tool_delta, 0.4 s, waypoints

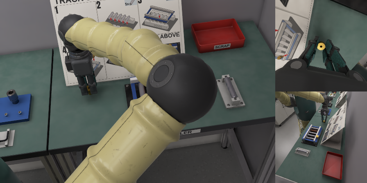R -218 805 753, 0 100 0, 13 0 -99, 22. Camera 1700, -5 74 67, 100 7 0

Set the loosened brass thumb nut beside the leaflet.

R500501505500500500478
